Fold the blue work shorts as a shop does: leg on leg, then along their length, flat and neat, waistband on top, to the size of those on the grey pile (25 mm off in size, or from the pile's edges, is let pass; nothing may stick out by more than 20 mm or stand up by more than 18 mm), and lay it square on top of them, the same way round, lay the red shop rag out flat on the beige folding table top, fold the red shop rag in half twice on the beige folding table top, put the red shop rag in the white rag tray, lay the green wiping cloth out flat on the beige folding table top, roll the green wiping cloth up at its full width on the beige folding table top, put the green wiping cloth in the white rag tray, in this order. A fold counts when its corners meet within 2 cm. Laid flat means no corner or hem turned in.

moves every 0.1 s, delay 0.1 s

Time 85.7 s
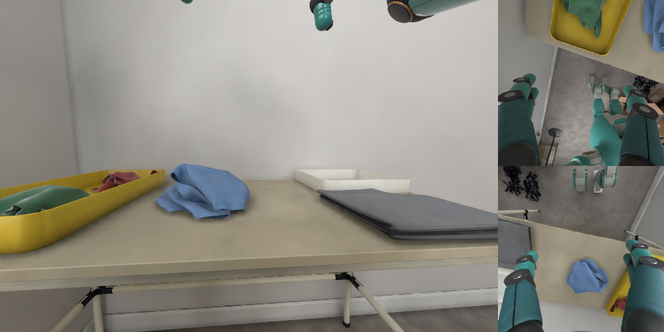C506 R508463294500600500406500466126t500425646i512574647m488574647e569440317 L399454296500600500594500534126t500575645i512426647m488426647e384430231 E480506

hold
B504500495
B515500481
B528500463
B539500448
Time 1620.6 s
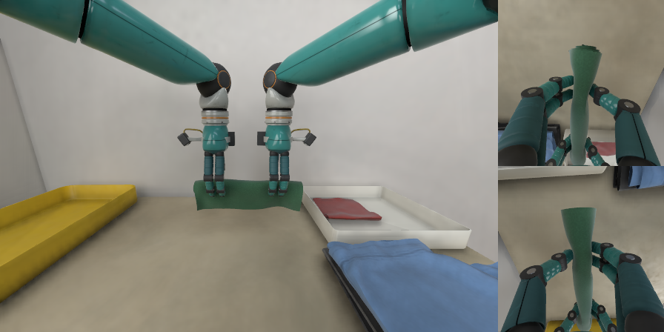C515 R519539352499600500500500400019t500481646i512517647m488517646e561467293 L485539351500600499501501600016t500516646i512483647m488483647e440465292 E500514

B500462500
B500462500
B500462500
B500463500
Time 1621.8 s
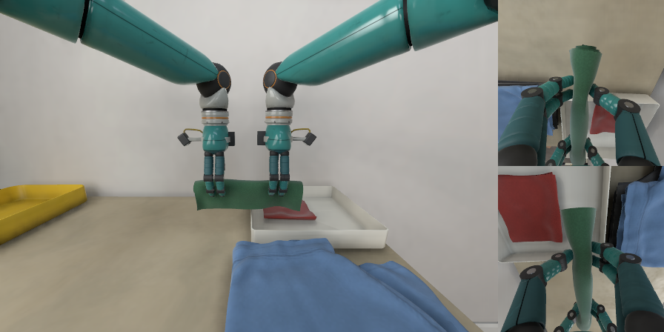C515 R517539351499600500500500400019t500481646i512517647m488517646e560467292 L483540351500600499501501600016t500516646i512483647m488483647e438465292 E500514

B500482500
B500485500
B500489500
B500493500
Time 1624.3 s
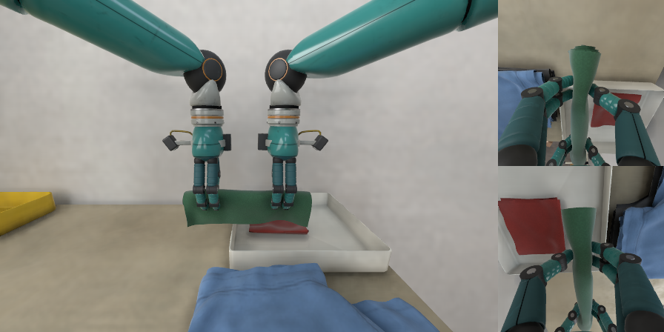C514 R515538334499600500501500400019t500481646i512517647m488517646e573460290 L481538333500600500500500600016t500516646i512483647m488483646e426456288 E500514

hold
hold
hold
R500500500 L500500500
hold
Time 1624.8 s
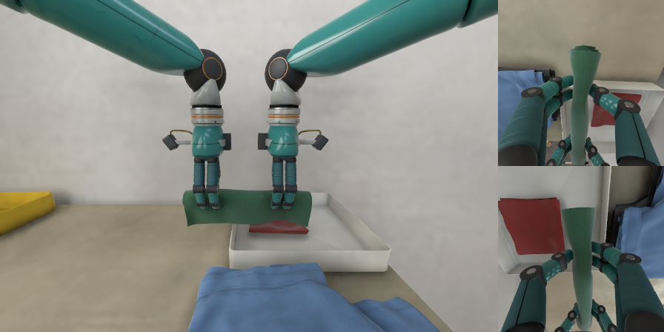C514 R515538334499600500501500400019t500481646i512517647m488517646e573459290 L481538333500600499500501600016t500516646i512483647m488483646e426456288 E500514

hold
R506500500 L506500500
R514500501 L514500501
R522500501 L522500501
R527501501 L527500501
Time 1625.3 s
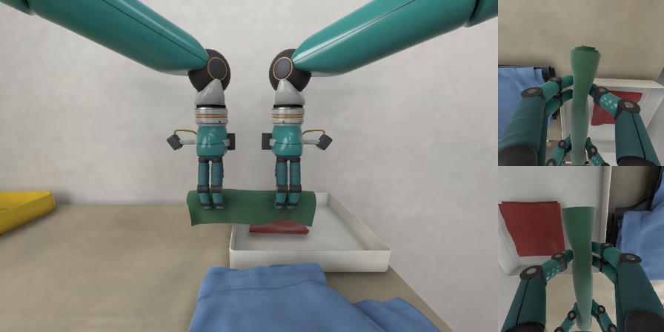C514 R518538334499600500501500400019t500481646i512517647m488517646e575459290 L484538334500600499500501600016t500516646i512483647m488483646e429456289 E500514

R528501501 L528501502
R526501502 L526501502
R523502503e514497495 L524501502e524503501
R521502503 L522501503
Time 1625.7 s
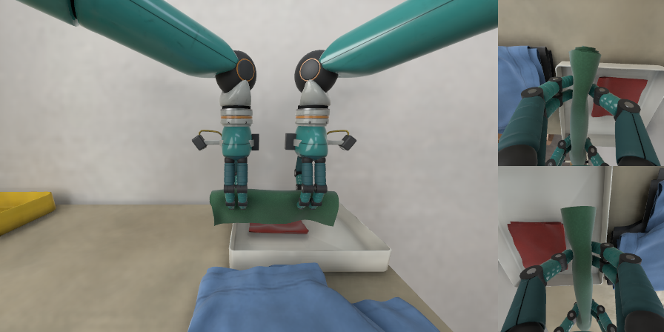C514 R530538335499600500501500400019t500481646i512517647m488517646e584459287 L495538334500600499500501600016t500516646i512483647m488483646e439459290 E500514

R519502504 L520501504
R518503504 L518503503
R516504504 L516504504
R514504504 L514505504
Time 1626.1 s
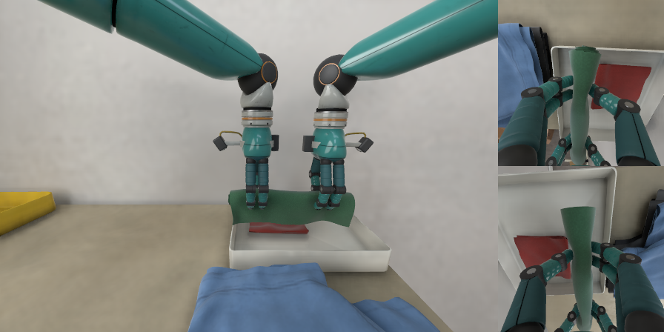C514 R539539337499600500501500400019t500481646i512517647m488517646e589459285 L504539336500600499500501600016t500516646i512483647m488483646e449461290 E500514

R512507505 L512507504
R511510506 L510509505
R508510505 L507510505
R505507505 L505508504
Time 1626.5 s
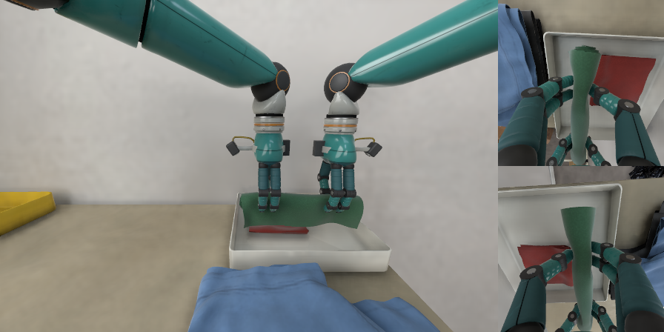C514 R544543339499600500501500400019t500481646i512517647m488517646e591462285 L510542338500600499500501600016t500516646i512483647m488483646e456466290 E500514

R502504503 L503504503
hold
L500500500
hold
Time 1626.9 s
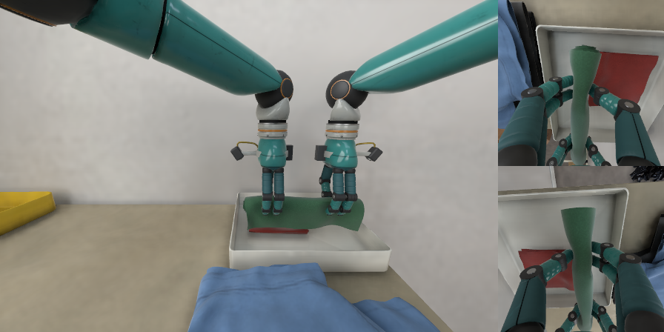C514 R546544340499600500501500400019t500481646i512517647m488517646e591463285 L511544339500600499500501600016t500516646i512483647m488483646e459468289 E500514

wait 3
R500504501 L500504501
R500508502 L500509502
R500512503 L500513503
R500513503 L500514504
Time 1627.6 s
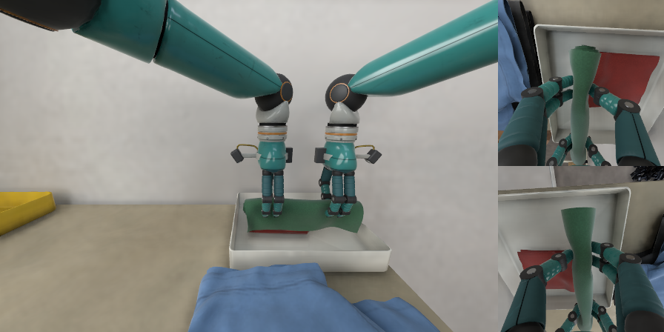C514 R546546341499600500501500400019t500481646i512517647m488517646e591465285 L511546340500600499500501600016t500516646i512483647m488483646e459470289 E500514

R500514502 L500514504
R500513502e495505502 L500513502
R500511502 L500511501
R499509501 L500510501
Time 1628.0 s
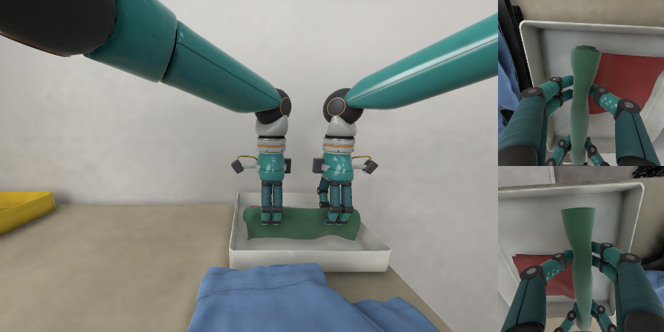C514 R546552342499600499501499400019t500481646i512517647m488517646e589468286 L511552341500600499500501600016t500516646i512483647m488483646e462475288 E500514

R500510499 L500510500
R501508500 L501508500
R500506500 L500506500
R499505499 L500504498
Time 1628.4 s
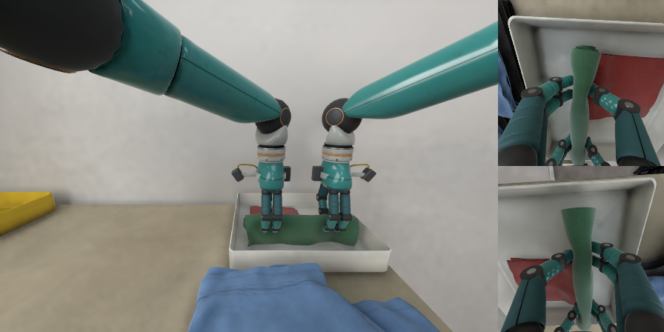C514 R546556342499600499501499400019t500481646i512517647m488517646e588470287 L511556341500600499500501600016t500516646i512483647m488483646e463478288 E500514

R500504496 L500504496e497496501
R501503495 L500503495
R501503495 L500503495
R500503495 L500503495
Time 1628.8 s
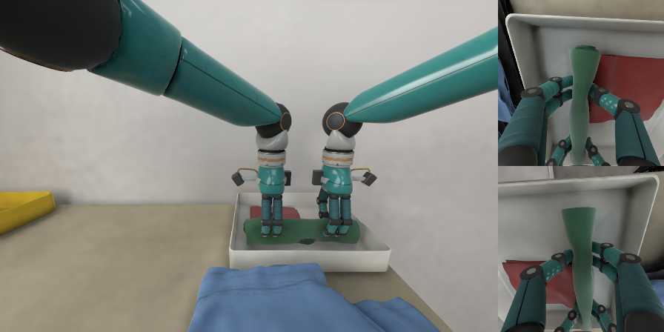C514 R546558340499600500501500400019t500481646i512517647m488517646e589471286 L511558340500600499500501600016t500516646i512483647m488483646e462477288 E500514

R500504495 L500503495
R500503496 L500502496
R500502497 L500502497
R500502497 L501502497
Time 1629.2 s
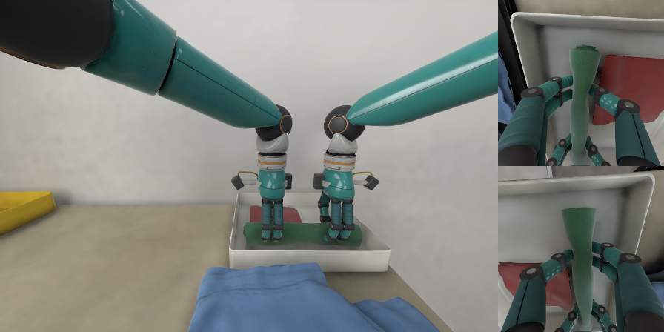C514 R546560338499600500501500400019t500481646i512517647m488517646e590471286 L511559338500600500500500600016t500516646i512483647m488483646e461477288 E500514

hold
hold
hold
L500501499
R500501499499500500500 L500502498499500500500
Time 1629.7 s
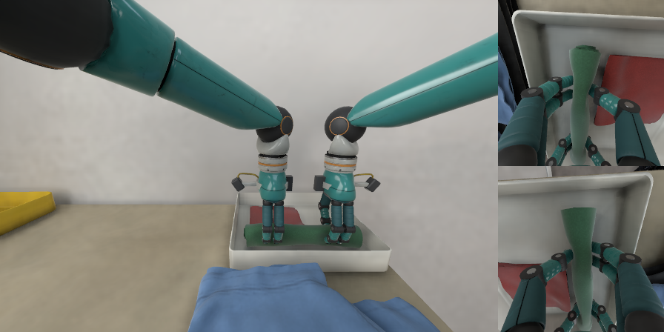C514 R546560338499600500501500400019t500481646i512517647m488517646e590471286 L512560337500600499500501600016t500516646i512483647m488483646e460477288 E500514

R500502498498500500500 L499503498498500500500
R499504498498500500500 L500503498498500500500
R500504498498500500500 L500503499498500500500
R500503498498500500500 L500503499498500500500
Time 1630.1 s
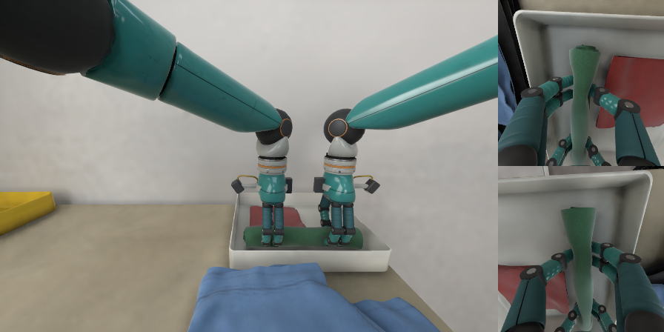C514 R546561337499600497501497400019t500481646i512517647m488517646e590472286 L512561336500600497500503600016t500516646i512483647m488483646e461478288 E500514

R500503499498500500500 L500503499498500500500
R500503499498500500500 L500503498498500500500
R500503499498500500500 L500503499498500500500
hold
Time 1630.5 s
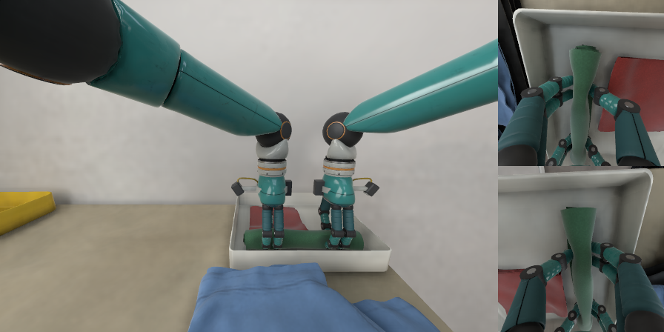C514 R546563336499600494501494400019t500481646i512517647m488517646e589473286 L511562335500600494500506600016t500516646i512483647m488483646e462480288 E500514

R500501499499500500500 L500501500499500500500
hold
R500501500
hold
Rm500499500
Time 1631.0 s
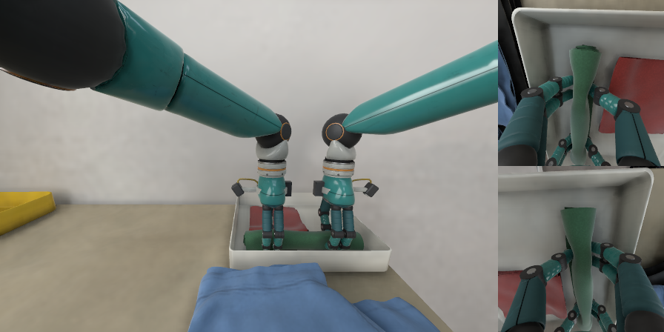C514 R546563336499600493501493400019t500481646i512517647m488517646e588474287 L512563335500600492500508600016t500516646i512483647m488483646e463481287 E500514

Rt500498500i500503500m500503500 Lt500503500i500497500m500497500
Rt500492500i500509500m500509500 Lt500510500i500491500m500491500
Rt500488500i500512500m500513500 Lt500514500i500487500m500487500
Rt500489500i500511500 Lt500512500i500489500m500489500
Li500493500m500493500
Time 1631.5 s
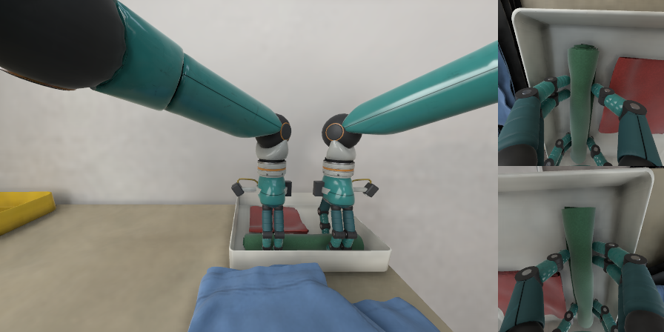C514 R546563336499600493501493400036t500473646i512526647m488526647e588474287 L511563335500600492500508600035t500527646i512475647m488475647e463481287 E500514

hold
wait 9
R500499500 L500499500
R501498500 L500498500
R500496500 L500495500
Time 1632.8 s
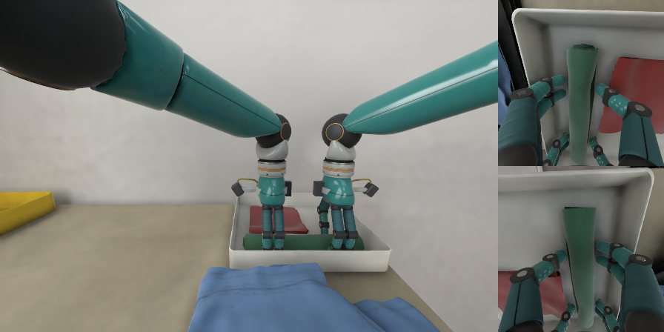C514 R546563336499600493501493400045t500468646i512531647m488530647e588474287 L511563335500600492500508600044t500531646i512470647m488470647e463481287 E500514

R500494500 L501494500
R500492500 L501493500
R500492500501500500500 L500492500501500500500
R499490501e501490500 L500491500
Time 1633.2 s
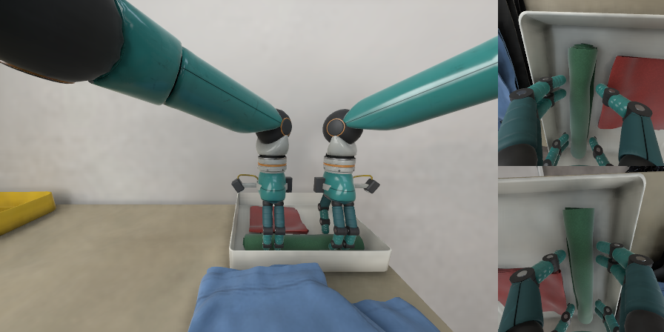C514 R546561336499600493501493400045t500468646i512531647m488530647e589473286 L512560335500600492500508600044t500531646i512470647m488470647e463479288 E500514

R499488501501500500500 L499490500501500500500
R500488500501500500500 L499487500501500500500
R501486500502500500500 L500485500502500500500
R500484499502500500500 L500483499502500500500e494483501
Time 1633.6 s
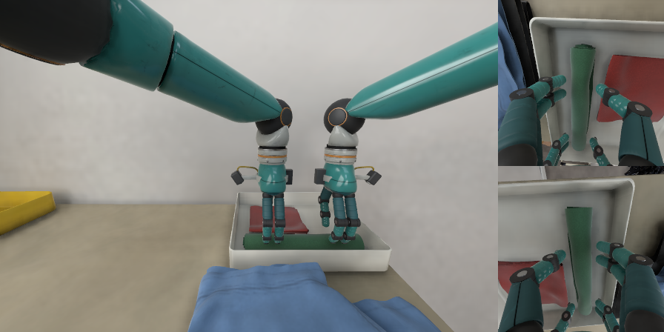C513 R547558335499600495500495400045t500468646i512531647m488530647e591471285 L513558335500600495500505600044t500531646i512470647m488470647e461478288 E500514

R499482498503500500500 L501481499503500500500
R500480498503500500500 L500479499503500500500
R501481498502500500500 L500480497
R501478499 L500479498501500500500
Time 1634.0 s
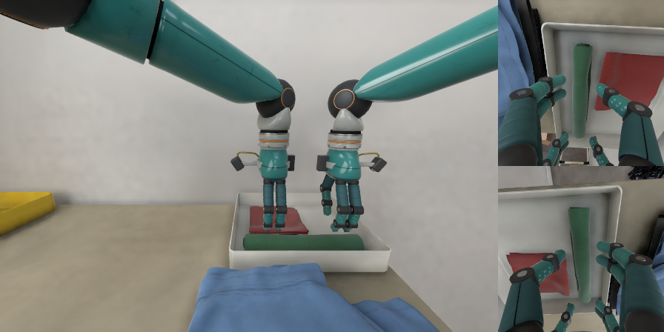C514 R546548336499600499501499400045t500468646i512531647m488530647e593464284 L512547335500600499500501600044t500531646i512470647m488470647e457468289 E500514

R501476498 L500478497
R501476496e503485496 L499477496
R501477496 L500476496
R500481496 L500480497
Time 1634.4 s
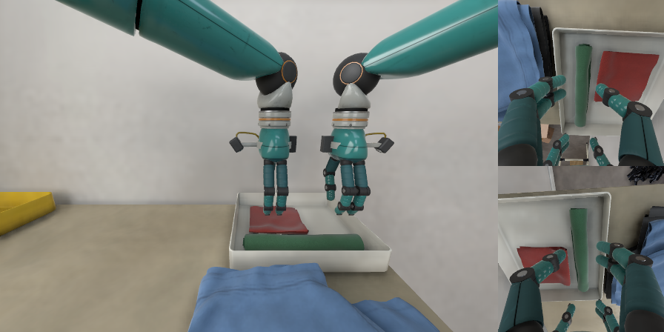C514 R546538335499600500501500400045t500468646i512531647m488530647e595458282 L511538334500600500500500600044t500531646i512470647m488470647e454461289 E500514

R500486497 L500486497e498489499
R500492499 L500493499
hold
hold
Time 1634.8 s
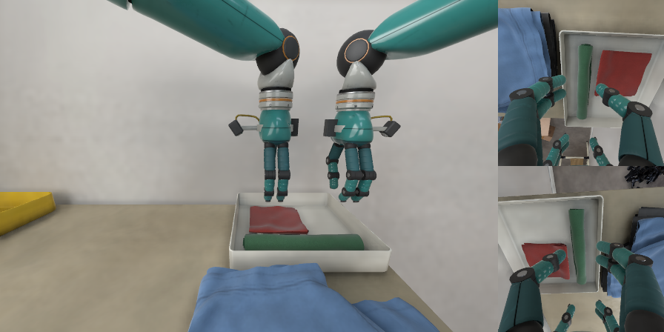C514 R546531333499600500501500400045t500468646i512531647m488530647e597455281 L511531333500600500500500600044t500531646i512470647m488470647e453457289 E500514

L500500500
R500499499t500497500i500503500m500504500 L499499499t500504500i500496500m500496500
R500493496501500500500t500488500i500512500m500512500 L498494497501500500500t500512500i500488500m500488500
R500487493502500500500t500480500i500520500m500520500 L496487494502500500500t500520500i500480500m500480500
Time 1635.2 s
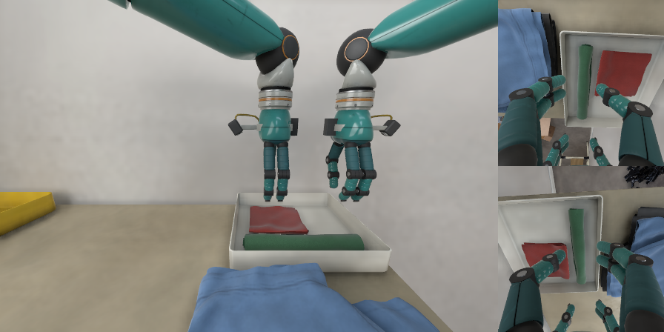C514 R546531333499600500501500400048t500467646i512532647m488532647e597454281 L511531332500600500500500600047t500533646i512468647m488468647e452457289 E500514

R501481489504500500500t500474500i500526500m500526500 L493480490503500500500t500525500i500474500m500474500
R502478486504500500500t500473500i500525500m500528500 L490477487504500500500t500526500i500475500m500472500
R502476485505500500500t500474499i500526499m500522500e512482487 L488476484505500500500t500526499i500478500m500478500e478472494
R501479484504500500500t500483499m500513500 L487478483505500500500t500519499
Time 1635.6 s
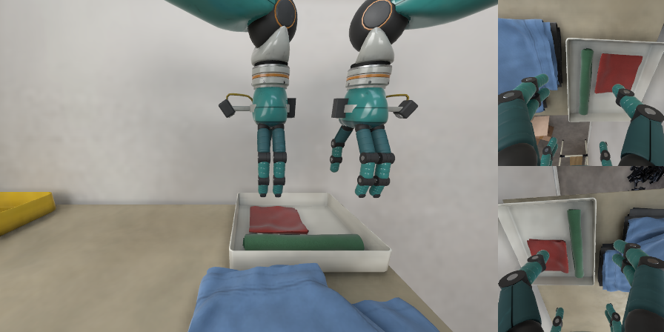C514 R547522328499600506501506400106t500438647i512560648m488561647e601449277 L508522328500600506500494600104t500561646i512440648m488439647e446449288 E500514

R501480483504500500500t500492499m500509499 L487480482504500500500t500509499i500489499m500490499
R500482481505500500500t500498500 L487482481504500500500t500503500
R499482479505500500500 L486483479505500500500
R499483478504500500500 L484483478505500500500
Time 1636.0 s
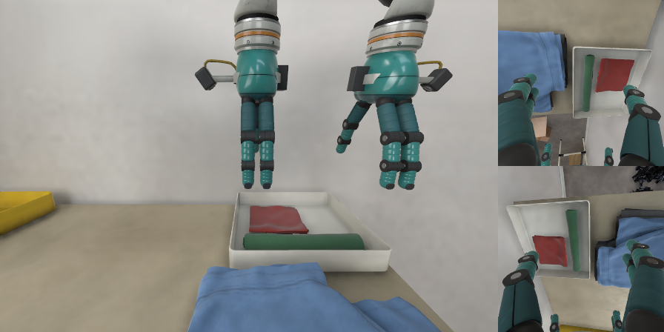C513 R548516319499599514500514401126t500425646i512574646m488573647e608445269 L503515319500599513500487599126t500575645i512427647m488426646e437441284 E500514

R499483477505500500500m500501500 L483484476505500500500e479479486
R499485475505500500500 L482486475504500500500
R499485474505500500500 L481487474504500500500
R500488473504500500500 L480489472504500501500
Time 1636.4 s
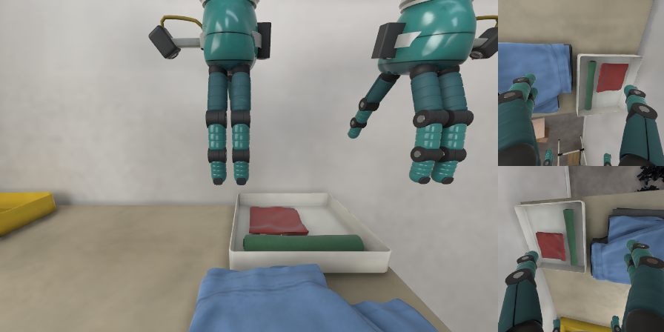C514 R547506310499598522501522402126t500425646i512574646m488574646e612439264 L494507309500598521500479598126t500575646i512426646m488425646e426430278 E500514

R500488472504500500500 L479488471505500501500e478483482
R501490470504500500500 L478488471505500500500
R501492474504500500500 L481491475504500500500
R501496481503500500500 L486496482502500500500
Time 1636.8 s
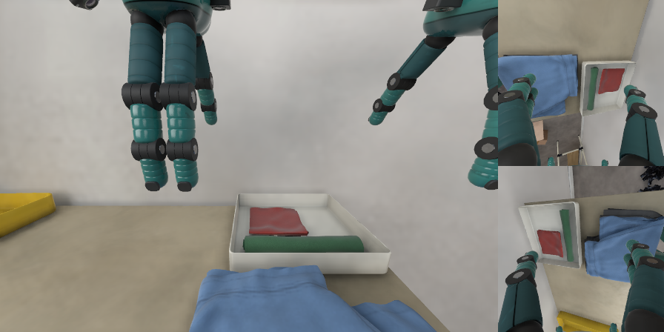C514 R547502297499596529501529404126t500425646i512574646m488574646e617436256 L485502296500596529500471596126t500575646i512426646m488425646e415424270 E500514

R500497490 L493497491
hold
hold
hold
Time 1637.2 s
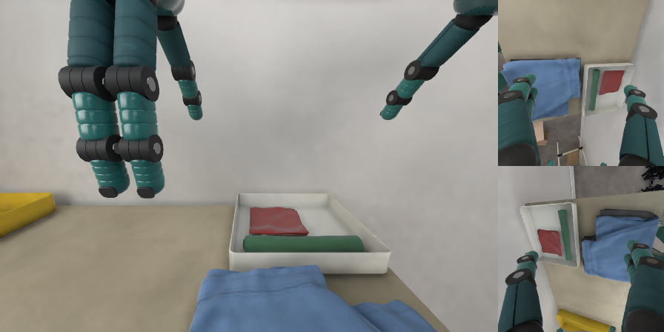C514 R547501293498595531501531405126t500425646i512574646m488574646e618435254 L482501293500595530500470595126t500575646i512426646m488425646e411422267 E500514

hold
B498500500
B496500500
B496500500
hold
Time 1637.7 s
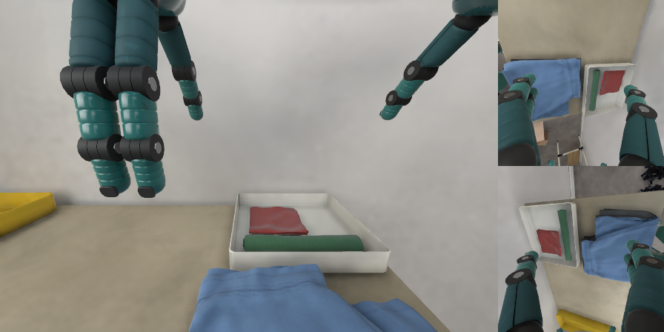C514 R547501293498595531501531405126t500425646i512574646m488574646e618435253 L482501292500595530500470595126t500575646i512426646m488425646e411422267 E500514

B499500500
B498500500
B497500500
B496500500
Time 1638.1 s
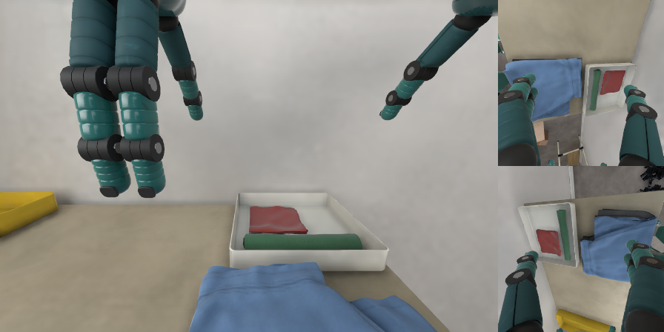C514 R547501293498595531501531405126t500425646i512574646m488574646e618435253 L482501293500595530500470595126t500575646i512426646m488425646e411422267 E500514

B495500500
B495500500
B494500500
B493500500
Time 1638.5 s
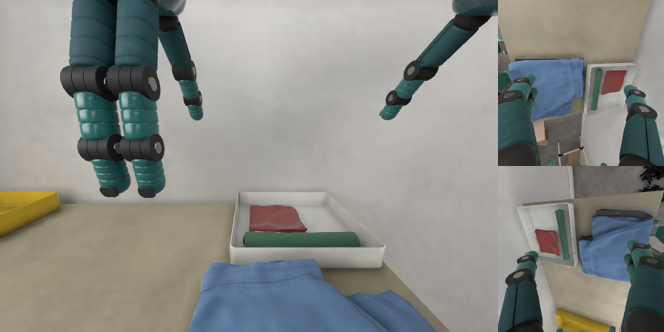C514 R546501292499595531500531405126t500425646i512574646m488574646e618435252 L482501292500595530501470595126t500575646i512426646m488425646e411422267 E500514

B492500500
B492500500
B491500500
B491500500
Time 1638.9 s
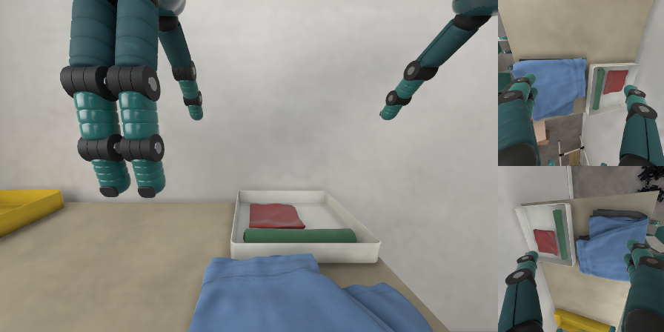C515 R546503292499595531500531405126t500425646i512574646m488574646e617437251 L482503291500595530501470595126t500575646i512426646m488425646e410424267 E500514

B490500500
B490500500
B490500500
B490500500
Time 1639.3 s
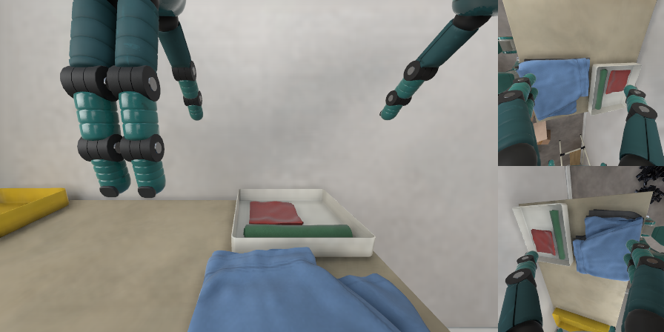C514 R544504293499595531500531405126t500425646i512574646m488574646e615438253 L480504293501595530501470595126t500575646i512426646m488425646e408425269 E500514

B489500500
B489500500
B490500500
B490500499
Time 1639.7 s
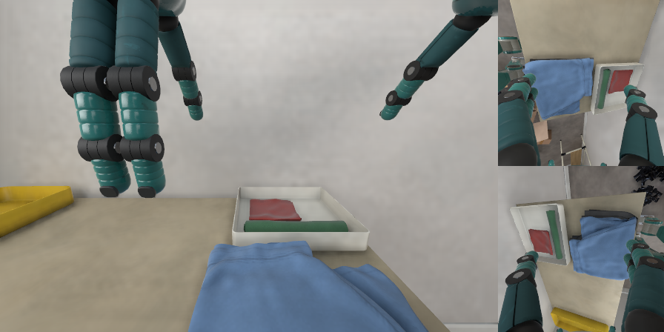C514 R547504294499595531500531405126t500425646i512574646m488574646e618438253 L482504294501595530501470595126t500575646i512426646m488425646e411425269 E500514

B490500499
B490500500
B490500500
B491500500
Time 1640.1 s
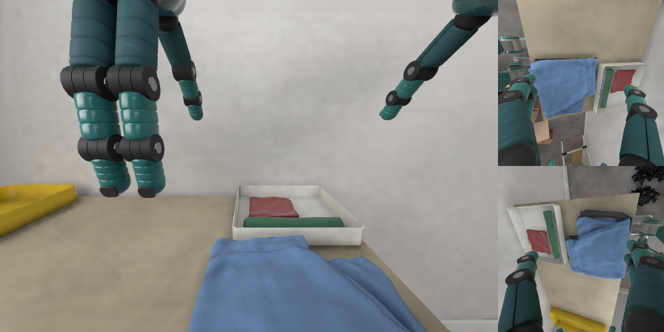C514 R546504294498595531501531405126t500425646i512574646m488574646e617438254 L481504293500595530500470595126t500575646i512426646m488425646e410425268 E500514

B492500500
B492500500
B493500500
B494500500
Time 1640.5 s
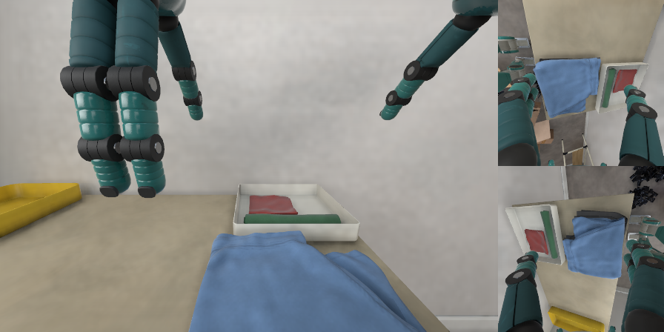C515 R544502293499595531500531405126t500425646i512574646m488574646e615436253 L480502293500595530501470595126t500575646i512426646m488425646e408423268 E500514

B494500500
B495500500
B496500500
B497500500
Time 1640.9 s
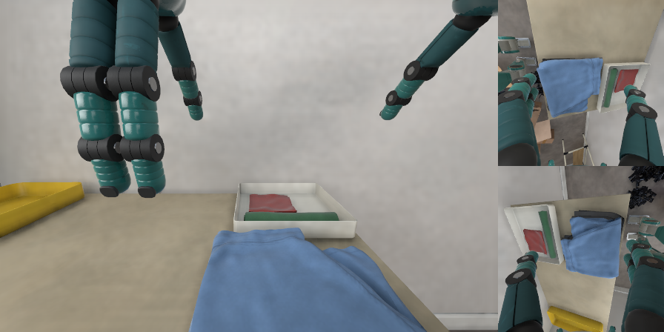C514 R550505294499595531500531405126t500425646i512574646m488574646e621440254 L485505293500595530500470595126t500575646i512426646m488425646e414426269 E500514

hold
B499500500
hold
hold
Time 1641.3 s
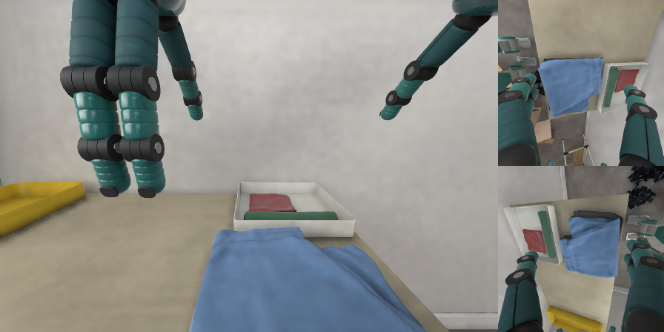C514 R547503295499595531500531405126t500425646i512574646m488574646e618438255 L483503295501595530501470595126t500575646i512426646m488425646e411424271 E500514

hold
hold
hold
hold
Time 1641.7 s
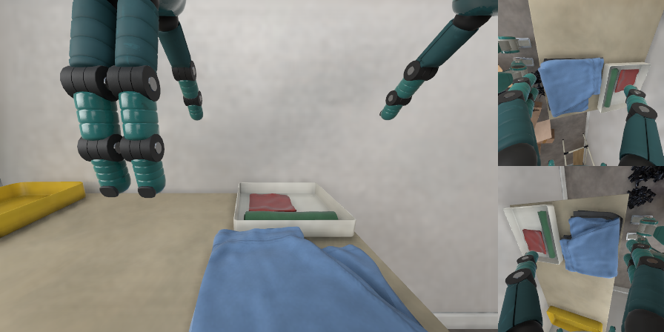C514 R547503295499595531500531405126t500425646i512574646m488574646e618437255 L483503295501595530501470595126t500575646i512426646m488425646e411424271 E500514

hold
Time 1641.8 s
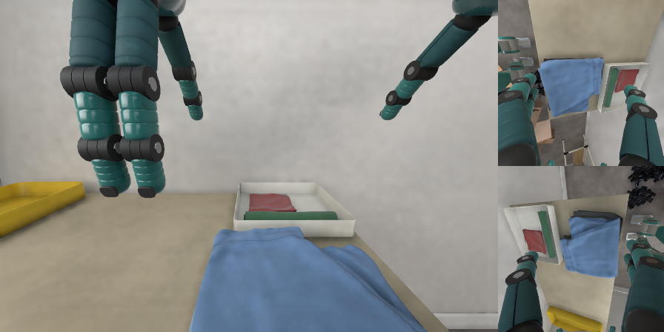C514 R547503295499595531500531405126t500425646i512574646m488574646e618437255 L483503295501595530501470595126t500575646i512426646m488425646e411424271 E500514

hold
hold
hold
hold
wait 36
done
